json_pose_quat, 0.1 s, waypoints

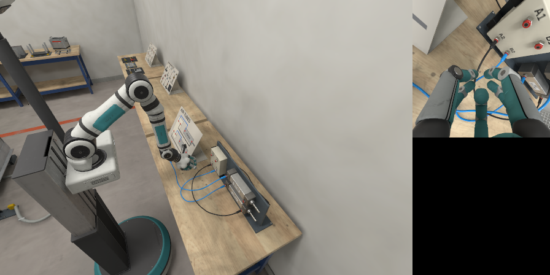R 567 -6 133, 60 -4 -80, -13 -99 -5, 27, tips 0 -23 146, 21 -7 147, 12 16 146, 12 -17 93, -19 -7 146. Base. Camera 292 -776 1090, 33 68 -65, 90 -43 1
{"arm": {"position": [0.567, -0.006, 0.133], "rotation": [0.003, -0.946, 0.068, -0.316], "gripper": 0.027, "thumb": [0.000, -0.023, 0.146], "index": [0.021, -0.007, 0.147], "middle": [0.012, 0.016, 0.146], "ring": [0.012, -0.017, 0.093], "little": [-0.019, -0.007, 0.146]}, "base": [0.000, 0.000, 0.000]}

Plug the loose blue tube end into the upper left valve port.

{"arm": {"position": [0.558, 0.005, 0.130], "rotation": [0.037, -0.952, 0.034, -0.303], "index": [0.021, -0.006, 0.147], "middle": [0.013, 0.016, 0.147], "little": [-0.020, -0.006, 0.146]}, "base": [-0.001, 0.001, 0.000]}
